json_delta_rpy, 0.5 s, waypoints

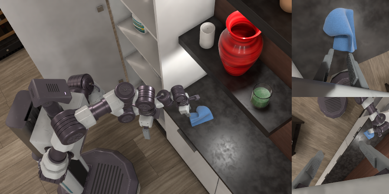R 446 32 616, 0 0 -100, 0 100 0, 104. L 562 387 59, 26 3 -97, 14 -99 1, 36. Camera 685 -598 2037, -17 46 -87, 98 19 -9

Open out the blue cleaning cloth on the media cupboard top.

{"right": {"position": {"x": -0.1, "y": -0.2, "z": 0.0}, "rotation": {"roll": 0.1, "pitch": -0.1, "yaw": 0.0}}, "left": {"position": {"x": 15.2, "y": -29.3, "z": -14.8}, "rotation": {"roll": -0.2, "pitch": 7.1, "yaw": 12.9}}}
